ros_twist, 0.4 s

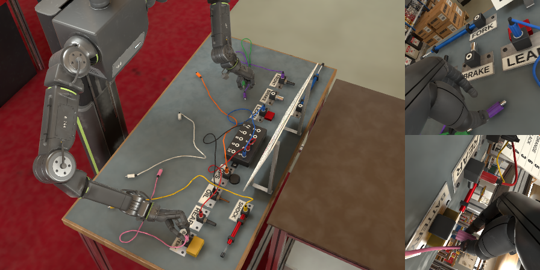R 520 -365 52, 81 -44 -39, 48 88 0, 1, tips 11 30 105, 13 50 106, 6 37 55, -8 35 49, -18 34 45. L 423 337 52, 0 0 -100, -89 -46 0, 13, tips 13 -22 105, 13 -57 105, 5 -37 62, -9 -34 55, -17 -33 50. Base. Camera 900 -897 1381, -31 55 -78, 89 46 -3

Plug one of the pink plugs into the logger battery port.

right_twist: {linear: {x: -0.002, y: -0.004, z: -0.011}, angular: {x: 0.00, y: 0.00, z: 0.00}}
right_gripper: {position: 0.000}
right_thumb: {thumb_x: 0.003, thumb_y: 0.025, thumb_z: -0.011}
right_index: {index_x: 0.004, index_y: -0.026, index_z: -0.013}
right_middle: {middle_x: 0.000, middle_y: 0.001, middle_z: -0.006}
right_ring: {ring_x: -0.002, ring_y: 0.003, ring_z: -0.006}
right_little: {little_x: 0.000, little_y: 0.002, little_z: -0.002}
left_twist: {linear: {x: 0.000, y: 0.000, z: 0.000}, angular: {x: 0.00, y: 0.00, z: 0.00}}
left_gripper: {position: 0.013}
left_thumb: {thumb_x: 0.000, thumb_y: 0.000, thumb_z: 0.000}
left_index: {index_x: 0.000, index_y: 0.000, index_z: 0.000}
left_middle: {middle_x: 0.000, middle_y: 0.000, middle_z: 0.000}
left_ring: {ring_x: 0.000, ring_y: 0.000, ring_z: 0.000}
left_little: {little_x: 0.000, little_y: 0.000, little_z: 0.000}
cmd_vel: {linear: {x: 0.000, y: 0.000}, angular: {z: 0.000}}
